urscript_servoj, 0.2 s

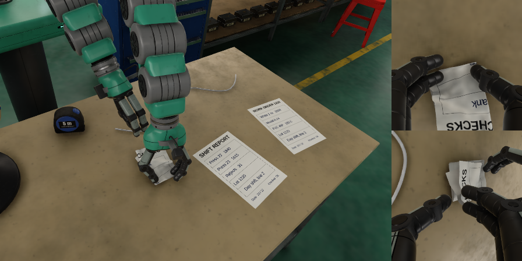R joints -19 12 -3 29 41 -4 -9, 696 -24 69, 61 5 -79, 78 -19 59, 12, tips 0 -15 146, 12 14 146, -12 14 147. L joints 0 24 -13 7 7 22 86, 823 -45 21, 20 -8 -98, -45 -89 -2, 32, tips 0 25 145, 12 -24 146, -12 -24 146. Camera 1099 -372 602, -39 60 -70, 74 66 14
servoj([-0.3402, 0.2044, -0.0498, 0.5104, 0.7211, -0.0632, -0.1542]) # right
rq_move(230) # right
set_thumb([0.000, -0.015, 0.146]) # right
set_index([0.012, 0.014, 0.146]) # right
set_middle([-0.012, 0.014, 0.147]) # right
servoj([-0.0017, 0.4226, -0.2215, 0.1186, 0.1280, 0.3869, 1.5009]) # left
rq_move(189) # left
set_thumb([0.000, 0.025, 0.145]) # left
set_index([0.012, -0.024, 0.146]) # left
set_middle([-0.012, -0.024, 0.146]) # left

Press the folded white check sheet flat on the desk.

rq_move(231) # right
set_thumb([0.000, -0.016, 0.146]) # right
set_index([0.012, 0.014, 0.147]) # right
set_middle([-0.012, 0.015, 0.146]) # right
rq_move(187) # left
set_index([0.012, -0.025, 0.147]) # left
set_middle([-0.012, -0.025, 0.146]) # left
